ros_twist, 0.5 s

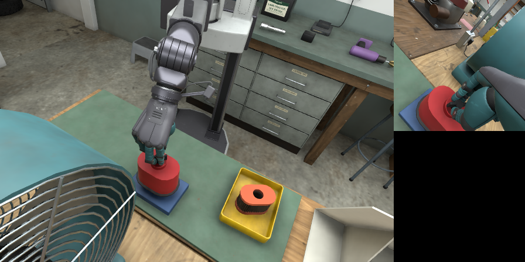R 780 114 154, 0 0 -100, 100 -3 0, 8, tips 13 35 121, 24 57 122, 7 61 124, -8 29 64, -18 31 56. Camera 1111 240 610, -70 -10 -71, -28 95 13

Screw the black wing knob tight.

twist: {linear: {x: 0.001, y: -0.002, z: -0.002}, angular: {x: 0.00, y: 0.01, z: -0.11}}
gripper: {position: 0.000}
thumb: {thumb_x: 0.007, thumb_y: 0.018, thumb_z: -0.015}
index: {index_x: -0.002, index_y: -0.010, index_z: -0.004}
middle: {middle_x: 0.000, middle_y: -0.011, middle_z: -0.008}
ring: {ring_x: 0.000, ring_y: 0.000, ring_z: 0.000}
little: {little_x: 0.000, little_y: 0.000, little_z: 0.000}
